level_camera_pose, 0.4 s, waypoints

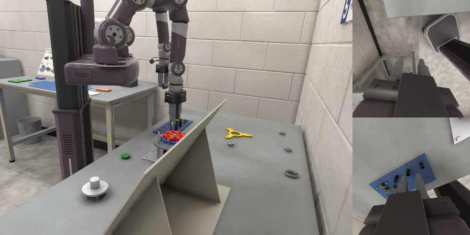R 9 338 1045, 1 100 -1, -68 0 -74, 24. L -67 264 1454, -1 100 0, -62 -1 -78, 40. Base. Camera 409, 1 31 95, 100 -4 0
R502585511501600499432500426024 L483566613499600500438499422040 B500500500

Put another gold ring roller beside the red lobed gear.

R501588526500600500434500425024 L483566614499600500438499422040
